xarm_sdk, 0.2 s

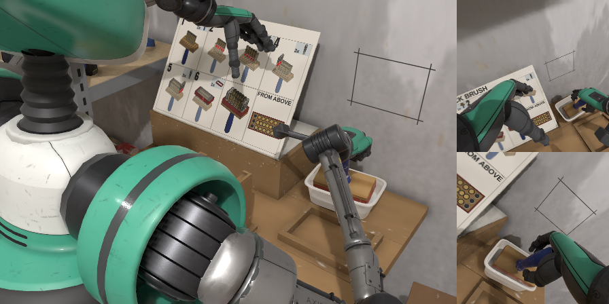R 605 -158 137, 37 4 -93, 92 9 38, 40, tips 15 20 124, 23 74 125, 6 75 125, -10 40 66, -21 39 60. L 529 35 357, 18 -35 -92, -98 1 -20, 96, tips 15 12 123, 21 -104 125, 4 -106 126, -12 -107 122, -28 -105 102. Base. Camera -203 -494 692, 66 54 -53, 63 -78 -1
right.set_servo_cartesian([605.4, -158.0, 136.5, 157.9, -0.1, 95.7])
right.set_gripper_position(355)
right.move_thumb(15.4, 19.6, 124.3)
right.move_index(23.3, 74.3, 125.2)
right.move_middle(5.9, 75.1, 124.9)
right.move_ring(-9.9, 40.1, 66.3)
right.move_little(-21.5, 39.1, 59.8)
left.set_servo_cartesian([528.8, 34.8, 357.0, -167.8, -20.1, -95.1])
left.set_gripper_position(850)
left.move_thumb(14.9, 12.4, 122.9)
left.move_index(21.2, -104.0, 124.8)
left.move_middle(3.7, -106.2, 125.6)
left.move_ring(-12.5, -106.7, 121.6)
left.move_little(-27.8, -104.6, 102.1)
base.move(0.0, 0.0, 0.0)

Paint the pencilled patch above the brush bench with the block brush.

right.set_servo_cartesian([605.7, -158.0, 136.1, 157.9, -0.1, 95.7])
right.set_gripper_position(254)
right.move_thumb(15.4, 32.6, 122.3)
right.move_index(23.3, 68.3, 124.2)
right.move_middle(6.0, 69.1, 123.9)
right.move_ring(-9.9, 40.1, 64.3)
right.move_little(-21.5, 39.1, 57.8)
left.set_servo_cartesian([529.0, 34.8, 357.0, -167.8, -20.1, -95.1])
left.move_thumb(15.0, 12.2, 122.4)
left.move_index(21.5, -105.6, 124.3)
left.move_middle(3.7, -105.9, 125.6)
left.move_ring(-12.6, -106.4, 121.7)
left.move_little(-28.1, -104.3, 102.2)
base.move(-0.1, 0.0, 0.0)
